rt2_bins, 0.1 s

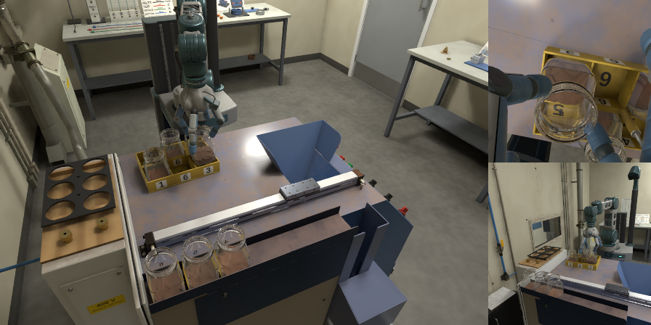R 494 -90 159, 0 0 -100, -53 -85 0, 55, tips 0 -37 157, 97 0 156, 0 37 157, -98 0 155. Base. Camera 1311 -326 696, -71 34 -62, 42 91 1

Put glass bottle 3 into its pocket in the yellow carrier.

0 128 128 125 128 128 128 191 128 128 128 128 128 128 128 128 128 128 128 128 128 128 128
